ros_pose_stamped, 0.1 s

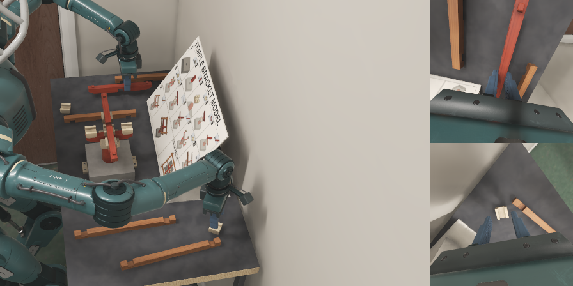R 607 -280 902, 9 -6 -99, -54 -84 0, 42. L 447 298 884, 0 0 -100, 1 100 0, 15. Base. Camera 233 -1152 2200, 24 64 -73, 96 -24 11
right_pose: {position: {x: 0.6070, y: -0.2800, z: 0.9021}, orientation: {x: 0.959, y: -0.280, z: 0.050, w: 0.015}}
right_gripper: {position: 0.0417}
left_pose: {position: {x: 0.4475, y: 0.2978, z: 0.8843}, orientation: {x: -0.005, y: -1.000, z: 0.002, w: 0.002}}
left_gripper: {position: 0.0155}
base: {forward: 0.0000, left: 0.0000, turn_left: 0.000}

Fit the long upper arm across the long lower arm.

right_pose: {position: {x: 0.6070, y: -0.2801, z: 0.9020}, orientation: {x: 0.959, y: -0.280, z: 0.050, w: 0.015}}
left_pose: {position: {x: 0.4475, y: 0.2988, z: 0.9063}, orientation: {x: -0.005, y: -1.000, z: 0.001, w: 0.003}}
left_gripper: {position: 0.0087}
